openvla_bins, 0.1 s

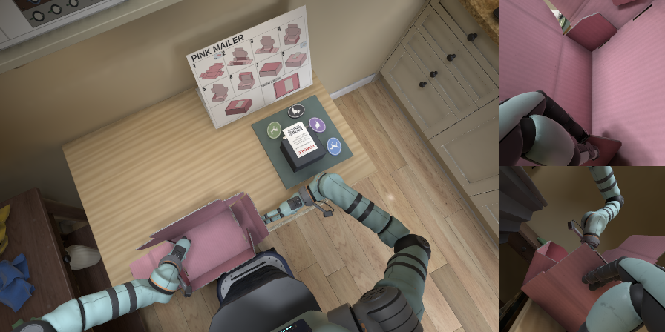R 81 166 982, -50 45 74, -76 18 -62, 81, tips 13 -11 103, 17 89 104, 3 90 105. L -214 262 989, -20 17 97, -39 89 -24, 0, tips 12 -33 104, 14 -41 105, 5 -38 53. Base. Camera 1940, 0 -27 -96

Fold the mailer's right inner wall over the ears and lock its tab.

126 128 127 128 128 127 255 128 128 128 128 128 128 128 128 128 128 128 128 128 128 128 0 128 128 128 128 128 128 128 128 128 128 128 128
